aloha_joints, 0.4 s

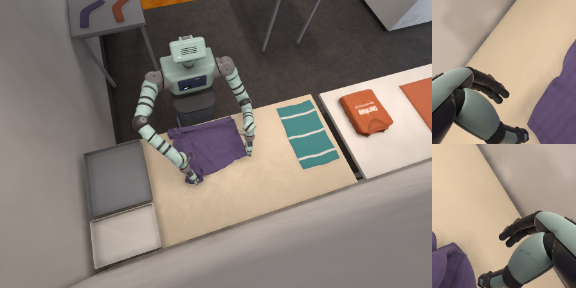R joints 101 49 -107 73 -101 32 -154, 673 -155 120, 5 2 -100, 93 37 5, 52, tips 13 7 105, 18 72 106, 3 72 105. L joints 39 26 -6 98 56 -105 48, 585 242 80, 0 0 -100, -100 9 0, 48, tips 13 -9 105, 18 -69 105, 3 -70 105. Torso joints 229. Base. Camera 937 -126 1430, -32 12 -94, 29 96 3
[0.676, 0.458, -0.098, 1.706, 0.977, -1.833, 0.833, 0.60, 0.013, -0.009, 0.105, 0.018, -0.069, 0.105, 0.003, -0.070, 0.105, 1.765, 0.848, -1.872, 1.277, -1.755, 0.565, -2.696, 0.65, 0.013, 0.007, 0.105, 0.018, 0.072, 0.106, 0.003, 0.072, 0.105, 0.229, 0.000, 0.000, 0.000]

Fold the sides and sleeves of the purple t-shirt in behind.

[0.646, 0.449, -0.125, 1.658, 0.909, -1.718, 0.780, 0.59, 0.013, -0.009, 0.105, 0.018, -0.070, 0.106, 0.003, -0.070, 0.105, 1.722, 0.789, -1.851, 1.232, -1.760, 0.504, -2.716, 0.65, 0.013, 0.007, 0.105, 0.018, 0.072, 0.106, 0.003, 0.072, 0.105, 0.229, 0.000, 0.000, 0.000]
